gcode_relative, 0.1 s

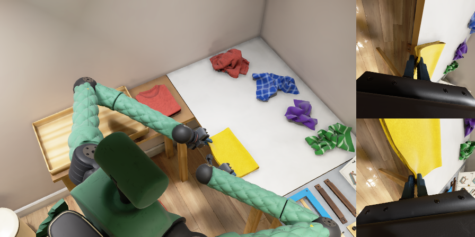R 563 -58 34, 65 -24 -72, 68 -24 69, 9. L 634 140 29, 60 -29 -75, 67 -33 66, 9. Base. Camera -148 -445 1620, 40 41 -82, 67 -74 -4

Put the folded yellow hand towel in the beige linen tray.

T1 G91 G1 X2.1 Y-0.7 Z9.8 A0.4 B0.3 C0.0 S7.6
T2 G91 G1 X3.1 Y-1.4 Z11.3 A0.2 B-0.3 C1.0 S7.5
